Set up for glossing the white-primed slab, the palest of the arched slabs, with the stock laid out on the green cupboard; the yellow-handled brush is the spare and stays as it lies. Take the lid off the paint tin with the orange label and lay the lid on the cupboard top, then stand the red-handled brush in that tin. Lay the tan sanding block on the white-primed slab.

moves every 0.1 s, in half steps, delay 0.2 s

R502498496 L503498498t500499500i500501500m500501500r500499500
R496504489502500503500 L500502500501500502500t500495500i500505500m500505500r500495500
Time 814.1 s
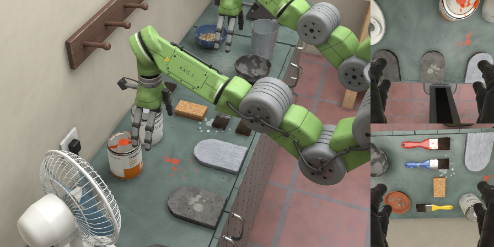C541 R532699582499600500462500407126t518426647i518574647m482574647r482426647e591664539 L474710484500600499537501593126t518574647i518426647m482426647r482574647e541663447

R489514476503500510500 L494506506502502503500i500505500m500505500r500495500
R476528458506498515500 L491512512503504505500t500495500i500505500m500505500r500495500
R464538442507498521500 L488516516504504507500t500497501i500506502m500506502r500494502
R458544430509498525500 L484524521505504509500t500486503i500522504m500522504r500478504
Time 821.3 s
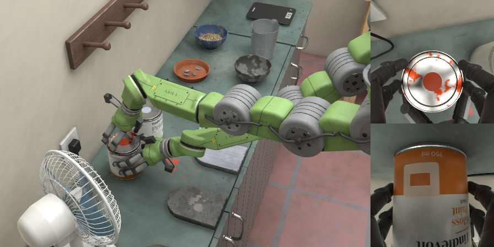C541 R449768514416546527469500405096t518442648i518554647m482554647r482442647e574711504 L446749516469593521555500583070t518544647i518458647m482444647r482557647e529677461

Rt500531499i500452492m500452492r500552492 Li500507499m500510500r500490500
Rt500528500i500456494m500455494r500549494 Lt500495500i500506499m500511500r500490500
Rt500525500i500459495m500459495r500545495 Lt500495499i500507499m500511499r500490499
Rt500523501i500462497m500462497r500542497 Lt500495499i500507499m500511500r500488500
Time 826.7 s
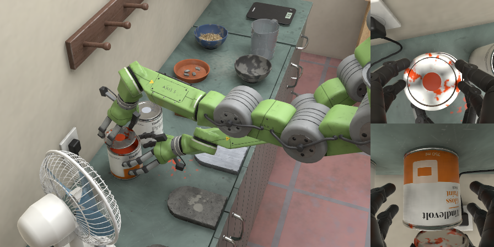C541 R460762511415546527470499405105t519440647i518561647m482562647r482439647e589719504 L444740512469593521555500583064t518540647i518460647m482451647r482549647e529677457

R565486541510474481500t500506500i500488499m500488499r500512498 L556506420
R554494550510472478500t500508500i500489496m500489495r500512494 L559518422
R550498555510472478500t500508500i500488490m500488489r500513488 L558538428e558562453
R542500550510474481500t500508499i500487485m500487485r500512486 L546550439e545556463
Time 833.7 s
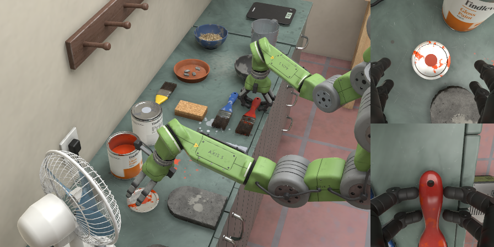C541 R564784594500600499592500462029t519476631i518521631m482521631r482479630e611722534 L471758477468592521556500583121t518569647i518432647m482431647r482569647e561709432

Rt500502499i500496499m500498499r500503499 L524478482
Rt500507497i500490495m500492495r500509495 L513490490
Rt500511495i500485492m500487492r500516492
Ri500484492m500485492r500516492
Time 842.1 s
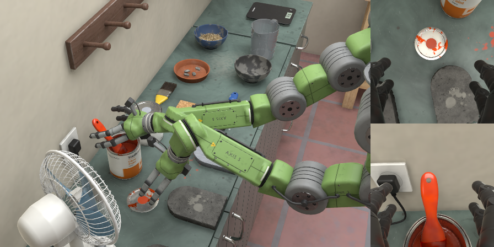C541 R437741518414538534537501593123t518431647i518570648m482570648r482430648e567702503 L480750471469593521556500583121t518569647i518432647m482431647r482569647e569709428

hold
hold
hold
hold
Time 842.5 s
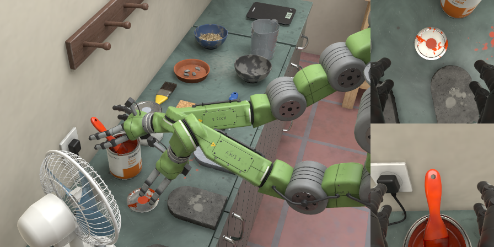C541 R437741518414538534537501593126t518426647i518573647m482574647r482426647e567703503 L480750471469593521556500583121t518569647i518432647m482431647r482569647e569709428

R520488495t500504500i500496500m500496500r500504500
R540480489t500509500i500491500m500491500r500510500
R564474487499500498500t500511500i500489500m500488500r500512500
R581470493497502495500t500510500i500489500m500489500r500511500
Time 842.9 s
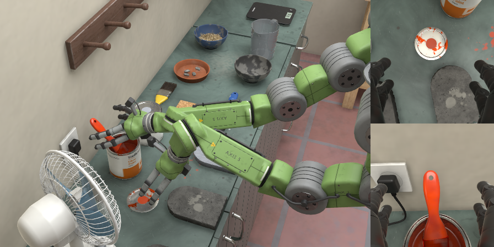C541 R438740518414538534537501593126t518427647i518573647m482573647r482427647e568704503 L480750471469593521556500583121t518569647i518432647m482431647r482569647e569709428

R591480517494502485500t500507500i500489500m500489500r500510500
R594494543491502475500t500506500i500496500m500496500r500504500
R589504562488502470500t500505500i500496500m500496500r500504500
R582512571487500469500t500497500i500497500m500496500r500504500e533514530
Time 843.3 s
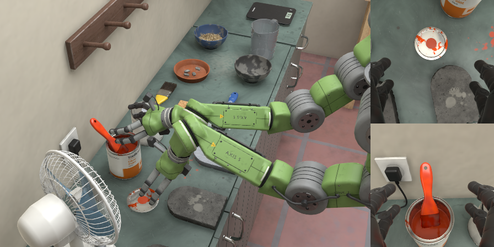C541 R454735517417544533537501593102t518440647i518558647m482558647r482441647e583715504 L480750471469593521556500583121t518569647i518432647m482431647r482569647e569709428

R578516575487500469500t500503501i500486500m500486500r500514500e522510531
R576520576487502466500t500501500i500499500m500499500r500501500e513502531
R572524578486502464500t500505500i500496500m500496500r500504500e503494533
R567528581485502465500t500501499i500506500m500506500r500494500
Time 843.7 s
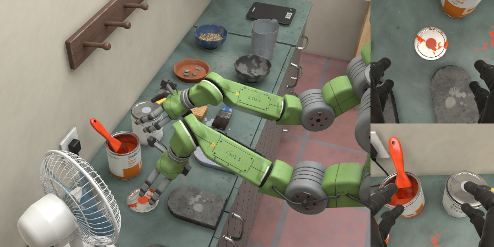C541 R472738531428564528537501593094t518442647i518552647m482551647r482448647e592718510 L480750471469593521556500583121t518569647i518432647m482431647r482569647e569709428

R561534583485502465500i500504499
R556536586487502466500
R552540588487502466500
R549544590487502466500
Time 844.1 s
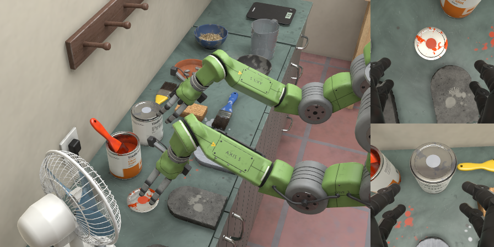C541 R486745547446582521538501592090t518446647i518552647m482552647r482448647e592717518 L480750471469593521556500583121t518569647i518432647m482431647r482569647e569709428

R546546589486502467500 L502498499
R542546586487502469500
R536542579488500470500
R533538569491500473500
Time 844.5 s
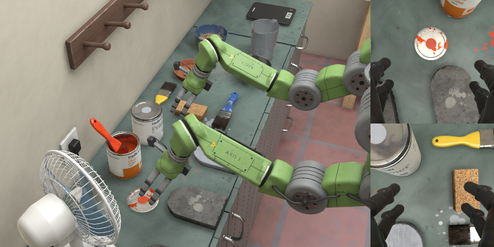C541 R497755566468594513539501592092t518446647i518554646m482554647r482446647e587712528 L480750471469593521556500583121t518569647i518432647m482431647r482569647e569709428

R524528551494502481500
R516518532496502489500
R509506516499500494500
R505500504
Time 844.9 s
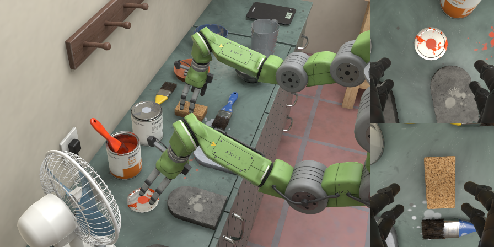C541 R504764581487599505540501592092t518446647i518554646m482554647r482446647e580704538 L480750471469593521556500583121t518569647i518432647m482431647r482569647e569709428

hold
hold
hold
hold
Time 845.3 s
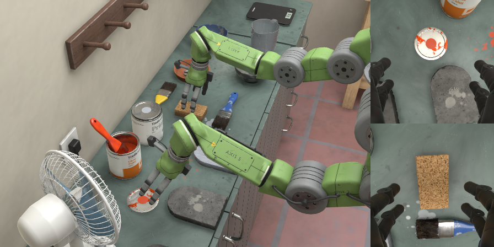C541 R505765583490599504540500592092t518446647i518554646m482554647r482446647e578702540 L480750471469593521556500583121t518569647i518432647m482431647r482569647e569709428

R501498497
R500500496
hold
R501498497
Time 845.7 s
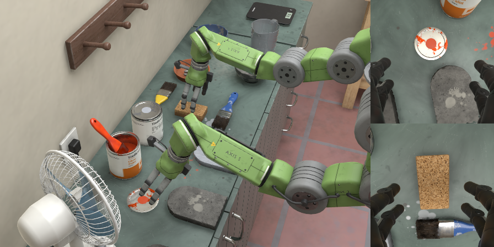C541 R505765583490599504540500592092t518446647i518554646m482554647r482446647e578702540 L480750471469593521556500583121t518569647i518432647m482431647r482569647e569709428

hold
hold
R500512500
R499526503
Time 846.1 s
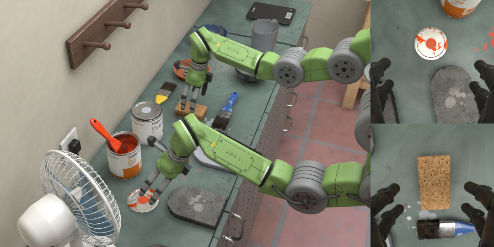C541 R504765583490599504540500592092t518446647i518554646m482554647r482446647e578702540 L480750471469593521556500583121t518569647i518432647m482431647r482569647e569709428

R498534504
R496538505
R497538506
R499534505501498502500
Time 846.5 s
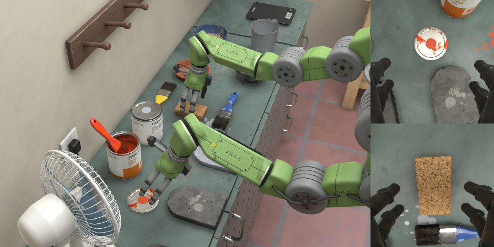C541 R504770583490599504539500592092t518446647i518554646m482554647r482446647e577701541 L480750471469593521556500583121t518569647i518432647m482431647r482569647e569709428

R499526503
R500516500
R500506500
hold
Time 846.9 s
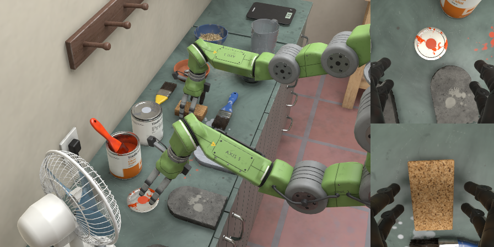C541 R503778585490599504539500592092t518446647i518554646m482554647r482446647e575700542 L480750471469593521556500583121t518569647i518432647m482431647r482569647e569709428

hold
hold
hold
hold
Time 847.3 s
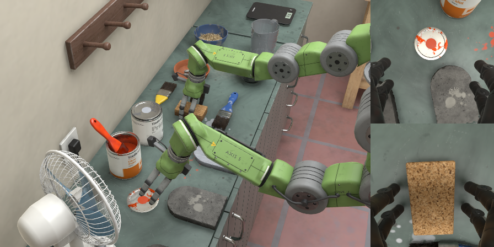C541 R503779585489599505539500592092t518446647i518554646m482554647r482446647e574700543 L480750471469593521556500583121t518569647i518432647m482431647r482569647e569709428

R503496498
hold
hold
hold
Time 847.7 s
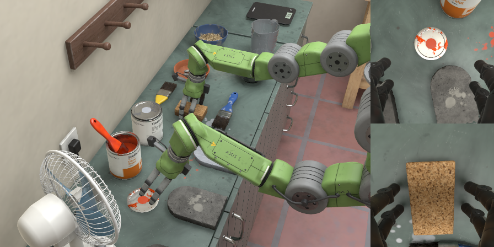C541 R503779585489599505539500592092t518446647i518554646m482554647r482446647e574700543 L480750471469593521556500583121t518569647i518432647m482431647r482569647e569709428

Rt500508500i500494501m500496500r500504500
Rt500514500i500488501m500490500r500510500
Ri500488500m500489500r500511500
Ri500489500m500489500r500511500
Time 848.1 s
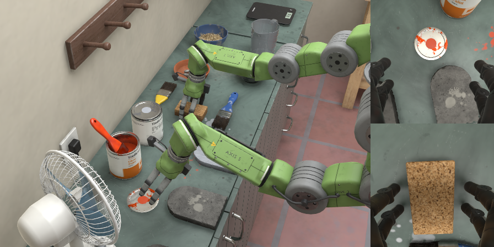C541 R503779585489599505539500592090t518447647i518553646m482553647r482447647e575700543 L480750471469593521556500583121t518569647i518432647m482431647r482569647e569709428

R503498498i500489500m500489500r500511500
Rt500502500i500495500m500490500r500510500
Rt500504500i500495500m500495500r500505500
Rt500505500i500500499m500500499r500500499
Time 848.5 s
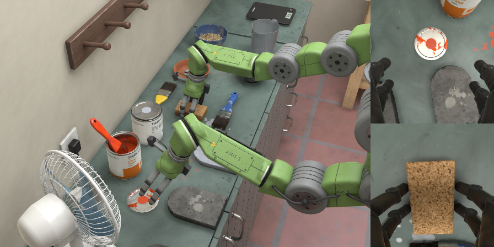C541 R503779585489599505539500592064t518459647i518539647m482540647r482460647e575700543 L480750471469593521556500583121t518569647i518432647m482431647r482569647e569709428

Rt500501499i500498499m500498499r500502499
Rt500509498i500484497m500483497r500516497
Rt500519496i500469492m500469492r500530492
Rt500527493i500462487m500461487r500539487
